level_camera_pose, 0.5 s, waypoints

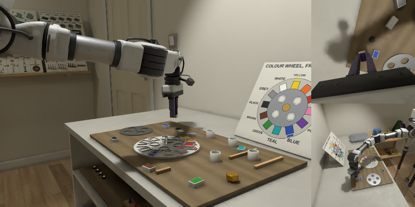R 69 206 1052, 1 100 1, -45 1 -89, 18. Base. Camera 273, 0 15 99, 100 3 0
R517551513501600501455501411018 B500500500

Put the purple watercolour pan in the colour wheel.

R513550476500600499539499408000
